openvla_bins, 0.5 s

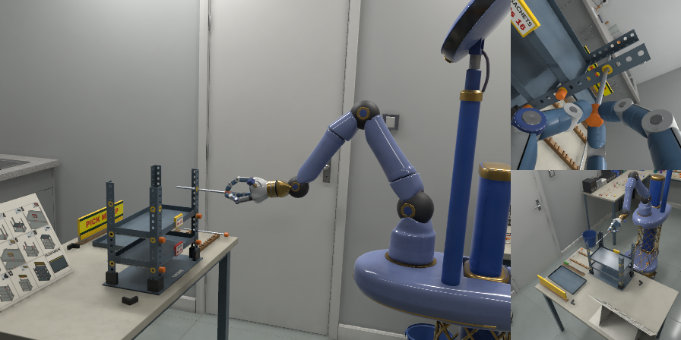R -91 79 1909, -94 9 33, 20 -64 74, 10, tips 0 -13 146, 9 6 145, -13 8 146. Base. Camera 738, 3 -98 -20

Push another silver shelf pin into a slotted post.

74 122 145 129 127 126 50 128 128 128 128 129 129 128 128 128 128 128 128
